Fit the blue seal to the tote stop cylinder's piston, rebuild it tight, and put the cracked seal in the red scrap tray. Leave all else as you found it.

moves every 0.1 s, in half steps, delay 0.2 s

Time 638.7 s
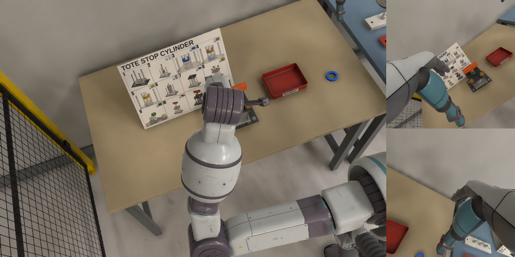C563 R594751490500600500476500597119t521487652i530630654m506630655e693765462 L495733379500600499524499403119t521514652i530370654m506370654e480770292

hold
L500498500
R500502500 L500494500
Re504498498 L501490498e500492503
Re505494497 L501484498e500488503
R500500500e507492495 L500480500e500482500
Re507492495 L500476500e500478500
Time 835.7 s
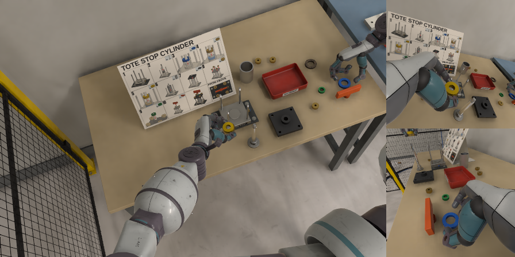C563 R620835462489582443402500520037t522518642i523597643m509555593e718738419 L497788392567567533547497412022t521473653i523416654m509444579e442695257

R500504500
hold
hold
R499508497500500500500t500502497i500498497
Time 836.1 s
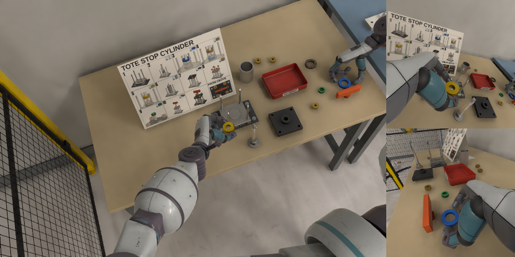C563 R620836462489582444402500520037t523519642i523597643m509555593e717739419 L497788391567567533547497412022t521473653i523416654m509444579e442695257

R499512497t501505492i502495492e493498506
R498514495t501505492
R499512497t500504495i501496496
R501506498t500504498i500496499
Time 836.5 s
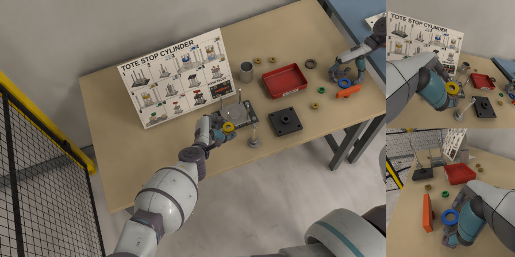C563 R620838462489582443402500519031t524522636i524593637m509555593e717738420 L497788391567567533547497412022t521473653i523416654m509444579e442695257

Ri501495500
Rt500498502i500499500
Rt500500502i500499499m500500499
Rt500502501i500497498m500500496
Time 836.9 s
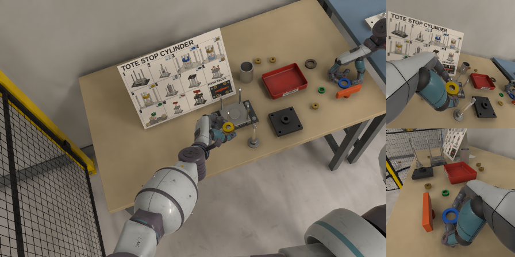C563 R620839462489582444402500520026t524525633i525590635m509555593e717739420 L497788391567567533547497412022t521473653i523416654m509444579e442695257

Rt500504500i501495498
R500496500t499504500m500500496
R500490500t500506497i501494499m500500496
R500482500m500500496
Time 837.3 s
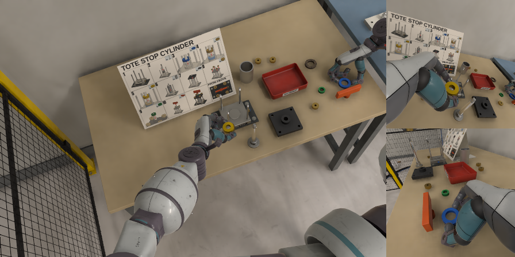C563 R620839462489582444402500520026t525525634i525589634m509555589e717739420 L497788391567567533547497412022t521473653i523416654m509444579e442695257

R498478499500502500500t501506497m500500496
R495472496500508500500m500500496
R490464493500512500500t500505499m500500496
R478452484500518500500
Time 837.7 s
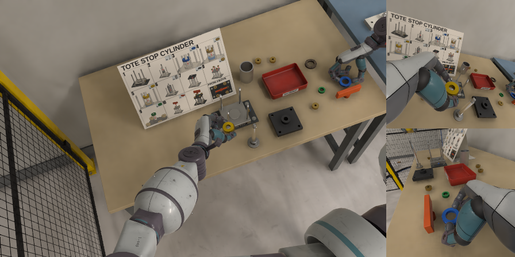C563 R619835462488582444402500521025t525526633i525589635m509555584e719737418 L497788392567567533547497412022t521473653i523416654m509444579e442695257

R464444476500524500500m500501497
R446438464500530500500
R431438453499534502500e532466477
R422442447502536501500e526472479
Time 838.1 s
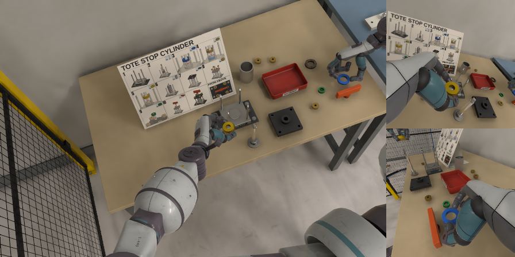C563 R613824458480582446407501535025t524526634i525589635m509556580e726732413 L497788392567567533547497412022t521473653i523416654m509444579e442695257

R423448450502536501500e517478486
R433460454499530502500e506478496
R443470460499526502500e499482502
R448476465502524501500
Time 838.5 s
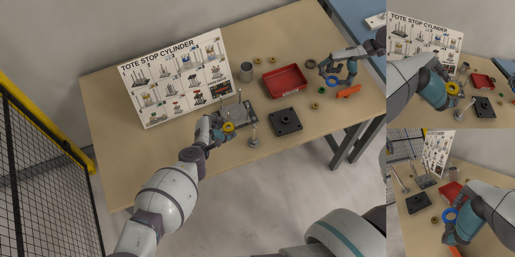C563 R597813447468582453419501558025t524526634i525589635m509556579e730726411 L497788391567567533547497412022t521473653i523416654m509444579e442695257

R451476466502522501500
R453478467499520502500
R454482470500518500500e486506512
R454482470500518500500e487522510
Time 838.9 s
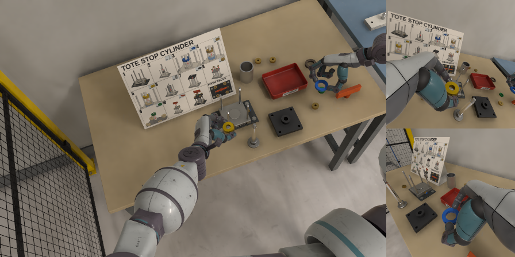C563 R586807440460582459430501571025t524527634i525589635m509556579e728723412 L497788392567567533547497412022t521473653i523416654m509444579e442695257

R447480467500522500500e483528514
R440478462500526500500
R432474456500528500500
R420472448502532501500
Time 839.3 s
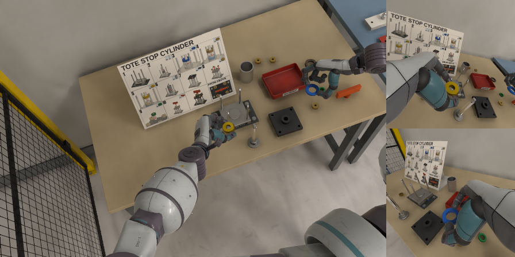C563 R573802432454582466443501582025t524527634i525589635m509556579e724728416 L497788392567567533547497412022t521473653i523416654m509444579e442695257

R411472443502536501500
R408474441502538501500e383544565
R406478440500538500500e357540570
R408482439500536500500e341544563
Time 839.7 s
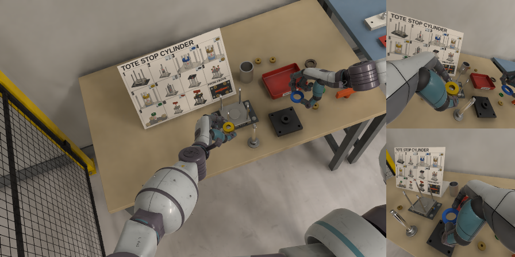C563 R555796420446582480465501594025t524527633i525589635m509556579e706737427 L497788392567567533547497412022t521473653i523416654m509444579e442695257

R410488440501534498500e326548552
R412494441501534498500e313544540
R411498443501534498500e307544524
R420510448502532496500e320546508
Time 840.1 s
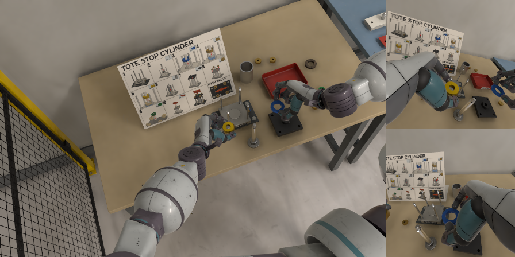C563 R538793410442581492487501599025t524527633i525589635m509556579e671746438 L497788392567567533547497412022t521473653i523416654m509444579e442695257

R433524454502528496500e345550491
R458524471502518496500e403532489
R485512489
R503504499501502498500
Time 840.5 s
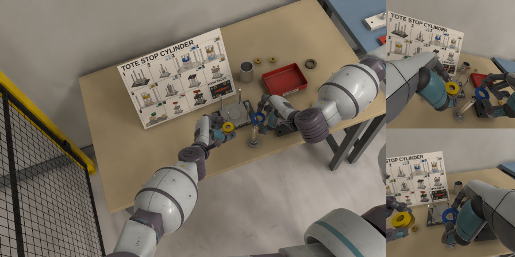C563 R522796400442581504509501600025t524527633i525589635m509556579e641755437 L497788392567567533547497412022t521473653i523416654m509444579e442695257

hold
hold
R498508495
R497514492
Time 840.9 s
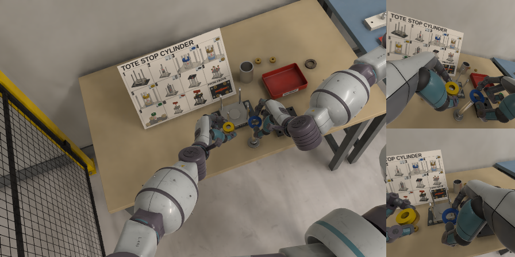C563 R522796399443582506511500599025t524527633i525589635m509556579e640755437 L497788392567567533547497412022t521473653i523416654m509444579e442695257

R499518493
R502520496
R501542498e503516497
R500566500e506526492
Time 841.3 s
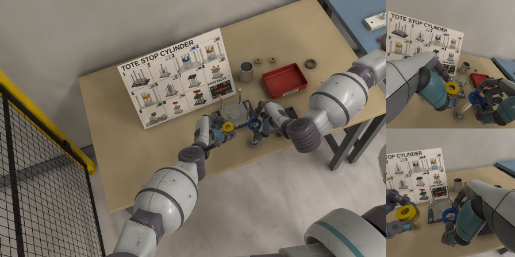C563 R522799398443582506511500599025t524527633i525589635m509556579e639758436 L497788391567567533547497412022t521473653i523416654m509444579e442695257

R500578500e509536489
R502580501e510538487
R503578499e508536486
R502574501e506534485
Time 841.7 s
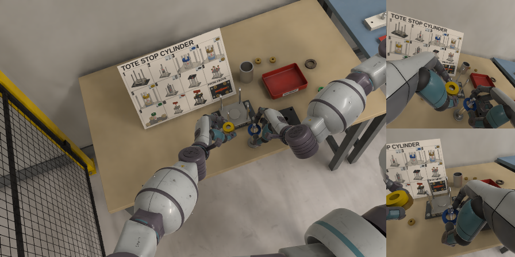C563 R522813398443582506511500599025t524527633i525589635m509556579e641765434 L497788392567567533547497412022t521473653i523416654m509444579e442695257

R500560500e505528489
R501546498e504520491
R501524498 Lt503476494i503521494
hold
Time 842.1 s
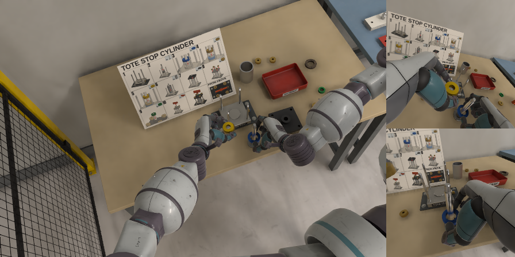C563 R522828398443582506511500599025t524527633i525589635m509556579e642771431 L497788392567567533547497412022t521473653i523416654m509444579e442695257

hold
hold
hold
hold
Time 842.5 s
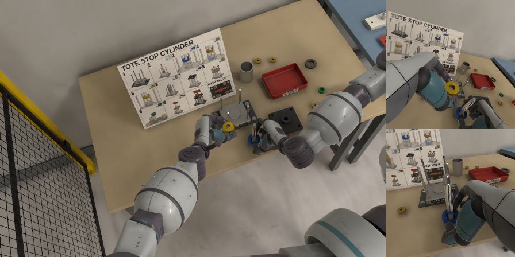C563 R522830398443582506511500599025t524527633i525589635m509556579e642771431 L497788392567567533547497412022t522473653i523416654m509444579e442695257

R498502504
R498504506
R498506504
R499508502
R500512500
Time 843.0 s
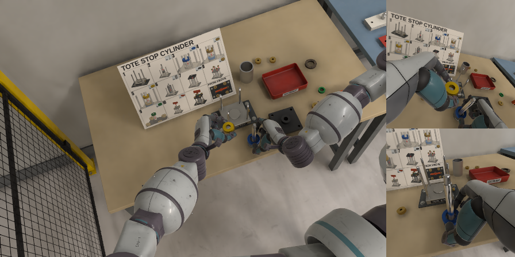C563 R522830398443582506511500599025t524527633i525589635m509556579e642771431 L497788392567567533547497412022t522473653i523416654m509444579e442695257

R502512501
hold
R500502500
hold
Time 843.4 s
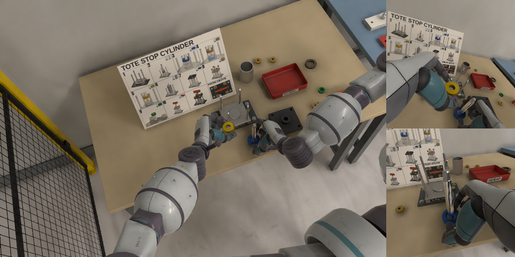C563 R522833399443582506511500599025t524527633i525589635m509556579e642772430 L497788392567567533547497412022t522473653i523416654m509444579e442695257

hold
R500506500
R500514500
R501516498e498504499
R501512498e497500501
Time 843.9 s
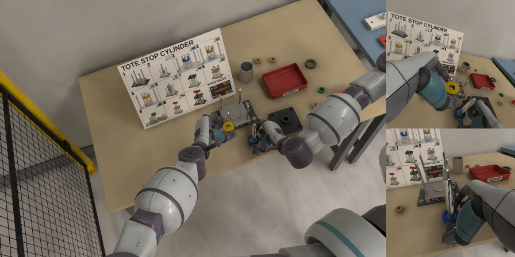C563 R522834399443582506511500599025t524527633i525589635m509556579e642773430 L497788392567567533547497412022t522473653i523416654m509444579e442695257

R500506500
hold
hold
Rt500504499i500496500
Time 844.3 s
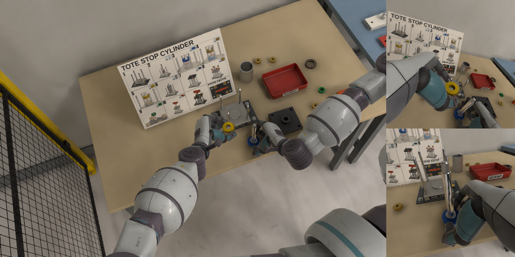C563 R522836399443582506511500599025t524527633i525589635m509556579e642773430 L497788392567567533547497412022t522473653i523416654m509444579e442695257

R500498500t500501500i500498500
Rt500499500i500500499
R501498498i500500499 L504500500
R503496499t500499500i500501500 L522504505
R503492499t500499500i500501500 L542508509
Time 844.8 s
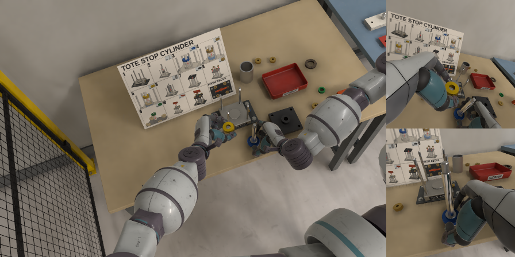C563 R522835399443582506511500599026t524526634i525590635m509556579e642773430 L497788392567567533547497412022t522473653i523416654m509444579e442695257

R503492499t500497502i500503501 L554510512
R503492499t497494507i498506507m500499504 L555510513
R503484499t496494510i498507511m500500507 L554510510
R504474500t497496507i498505508m500500507 L553510509
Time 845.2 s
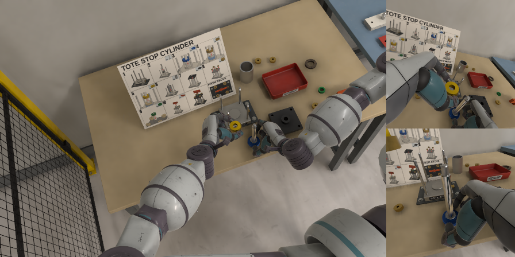C563 R522834398443582506511500599032t524522637i524594638m509555580e642773430 L507790394567567533547497412022t522473653i523416654m509444579e441698263

R518472499i499502504m500500507e515482511 L554508510
R536472496t500499502m500499506e528480510 L552508511
R548472494t501499501m500499505e540484508 L532506507
R553470494e545484506 L513502501
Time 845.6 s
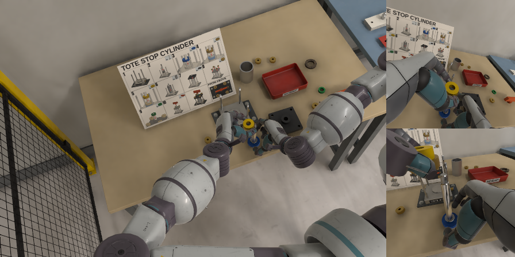C563 R525829398443582506511500599038t521518644i522599646m509555588e646770432 L517792396567567533547497412022t522473653i523416654m509444579e440702270

R553464492t501499500m500500502e546480509
R553454494e546474509 L498498499
R552448496500500500500e544470508
R546446500e540470508
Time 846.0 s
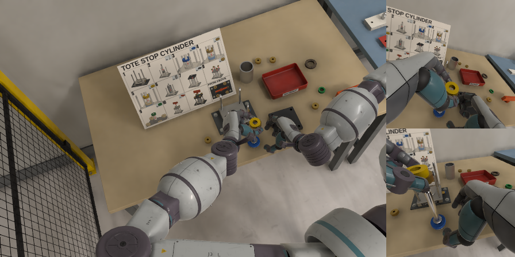C563 R538820396443582506511500599039t522517645i522599646m509554593e656766434 L520792397567567533547497412022t522473653i523416654m509444579e440703271

R527466498e524480506
hold
R498500499
hold
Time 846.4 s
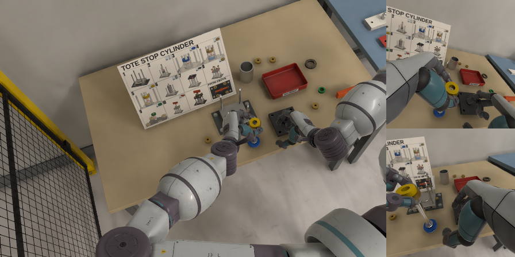C563 R544813396443582506511500599039t522517645i522599646m509554593e661761435 L520792397567567533547497412022t522473653i523416654m509444579e440703271

hold
Rt500497502i501505503m499500505
Rt501489506i504515507m498506526
Rt500479508i505523507m498533551
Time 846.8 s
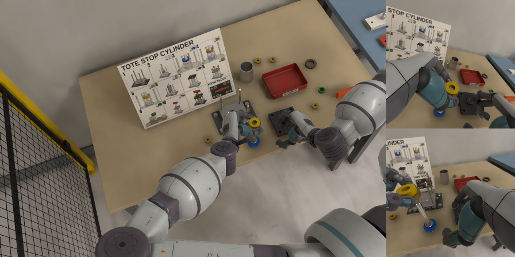C563 R544813396443582506511500599041t522516645i522601647m509554594e661761435 L520792397567567533547497412022t522473653i523416654m509444579e440703271

Rt494476504i507522503m501563552
Rt497483501i506513500m502565531
Rt501491499i506506499m502542508
Ri504502500m501519500
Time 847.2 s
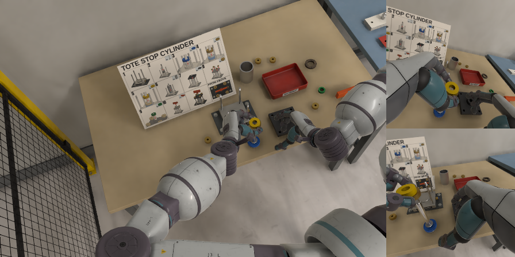C563 R544813396443582506511500599100t519492653i529626654m508600652e661761435 L520792397567567533547497412022t522473653i523416654m509444579e440703271

hold
Rt500499500
hold
L499502502
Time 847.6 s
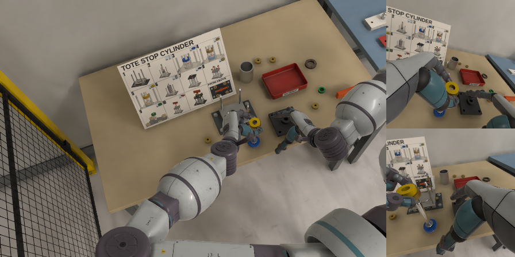C563 R544813396443582506511500599119t521486652i534630654m509630655e661761435 L520792397567567533547497412022t522473653i523416654m509444579e440703271

L502512510
L504524517
L503530512
L499524506
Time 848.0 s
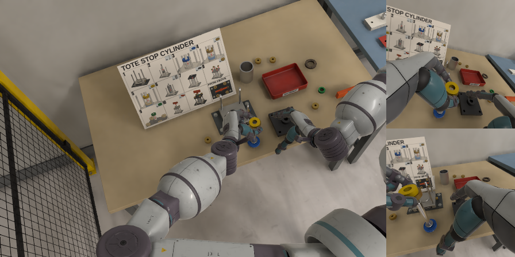C563 R544813396443582506511500599119t521486652i534630654m509630655e661761435 L521796399567567533546497411022t522473653i523416654m509444579e440705274

L498520499
L499516497
L499510502
L498504506
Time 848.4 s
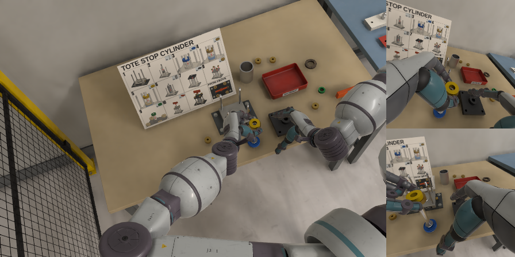C563 R544813396443582506511500599119t521486652i534630654m509630655e661761435 L520800399567567533547497412022t522473653i523416654m509444579e439710275

L497500503
L495500496
L497500492t501476494
L501500492
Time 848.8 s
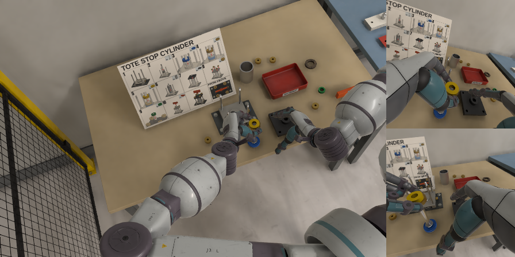C563 R544813396443582506511500599119t521486652i534630654m509630655e661761435 L520800399567567533547497412022t522473653i523416654m509444579e439710275

L504500495
L507500499
L508500501
L505500504
